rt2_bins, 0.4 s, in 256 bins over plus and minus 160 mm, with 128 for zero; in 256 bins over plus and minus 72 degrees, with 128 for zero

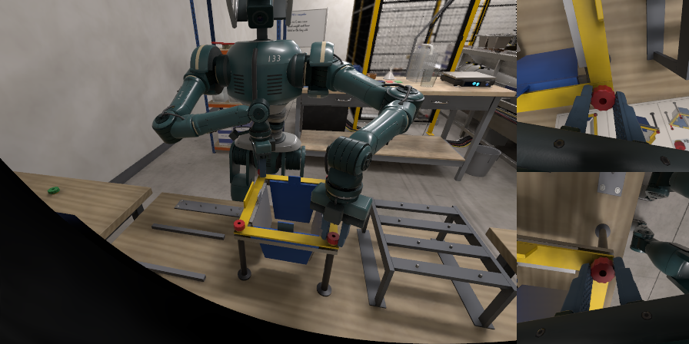R 296 52 202, 0 1 -100, -92 -40 0, 27. L 552 283 202, 0 -1 -100, 36 93 0, 27. Base. Camera 963 224 613, -83 -23 -52, -25 97 -4

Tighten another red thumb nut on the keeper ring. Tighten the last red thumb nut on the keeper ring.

0 127 130 130 129 128 127 157 129 127 129 128 128 127 157 128 128 128
